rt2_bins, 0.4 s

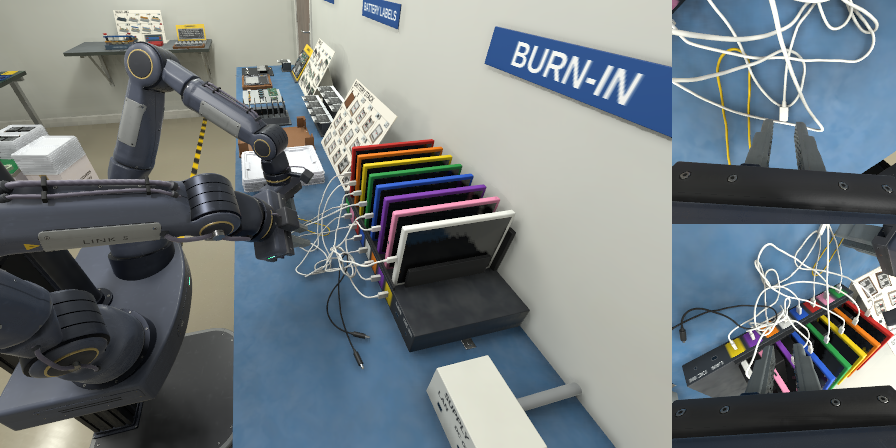R 482 -133 202, 57 41 -71, -1 87 50, 20. L 474 90 69, 10 -10 -99, -70 -72 0, 23. Base. Camera 432 -585 607, 20 74 -64, 97 -24 1

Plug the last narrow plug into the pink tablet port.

0 128 128 128 128 128 128 209 128 128 123 127 130 131 195 128 128 128
